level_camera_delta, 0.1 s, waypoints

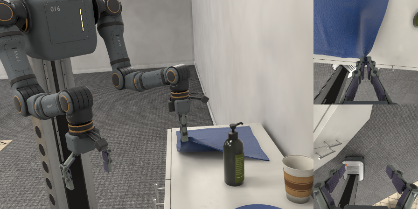R -222 450 800, 0 100 0, -74 0 -67, 106. L 60 477 1112, 3 100 -5, 11 -5 -99, 5. Camera 565, -3 30 95, 100 8 0

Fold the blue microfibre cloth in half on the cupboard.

R500501500500500500500 L500462536506499502499
